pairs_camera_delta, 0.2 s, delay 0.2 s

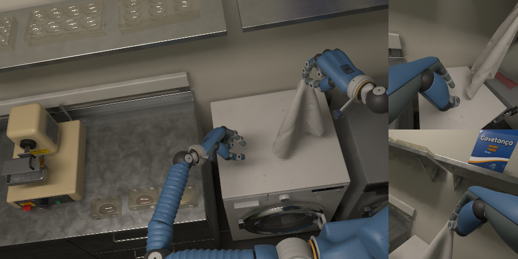R 417 -190 1484, -26 9 96, -32 -95 0, 0, tips 27 61 196, 30 87 198, 11 72 101, -19 69 90. L 204 87 1795, 80 34 50, -9 88 -47, 20, tips 26 -43 198, 28 -107 200, 11 -71 119, -18 -65 106. Camera 1847, -14 -48 -86

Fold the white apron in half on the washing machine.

R: position x=+0 y=+0 z=+0 thumb thumb_x=+0 thumb_y=+3 thumb_z=-1 index index_x=+0 index_y=-2 index_z=+0 middle middle_x=+0 middle_y=+0 middle_z=-1 ring ring_x=+0 ring_y=+0 ring_z=+0 | L: position x=+0 y=+0 z=+0 grip=+1 thumb thumb_x=+0 thumb_y=+1 thumb_z=+0 index index_x=+0 index_y=+0 index_z=+0 middle middle_x=+0 middle_y=+0 middle_z=+0 ring ring_x=+0 ring_y=+0 ring_z=+0
